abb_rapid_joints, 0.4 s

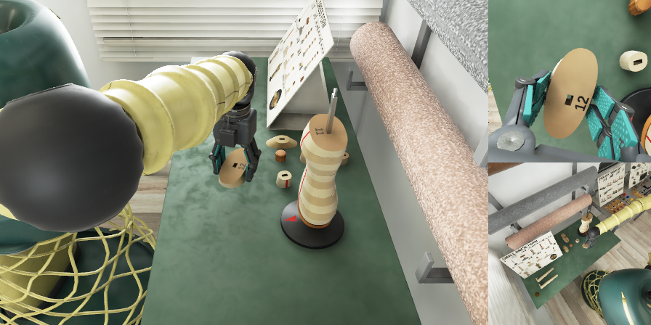R joints 123 23 68 125 112 68 7, 513 53 87, 0 0 -100, 100 -10 0, 63. Torso joints 405. Base. Camera 678 -607 698, -16 73 -66, 98 22 1
MoveAbsJ [122.8,23.5,68.2,125.0,111.7,67.7,7.0], vmax, fine, tool0;
g_MoveTo 63.2;
Set_torso [404.9];
Set_base [0.0,0.0,0.0];

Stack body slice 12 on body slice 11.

MoveAbsJ [127.6,24.1,68.8,123.3,117.7,69.2,21.1], vmax, fine, tool0;
g_MoveTo 50.9;
Set_base [0.0,0.1,0.0];
